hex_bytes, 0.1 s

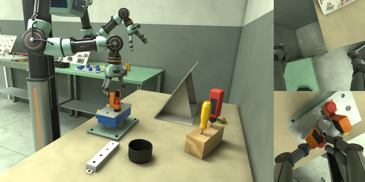R -92 277 862, -1 100 0, -80 -1 -60, 21, tips 0 -20 146, 12 19 146, -12 19 146. L 17 78 1430, 47 88 0, -63 33 -71, 126, tips 0 75 145, 12 -74 147, -12 -74 147. Base. Camera 418, 1 28 96, 100 -5 0

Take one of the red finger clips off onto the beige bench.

800800800800800800D4A8008188048007EB7FF8007EB7FF800800800800800800000800800800800800800800800800800800800
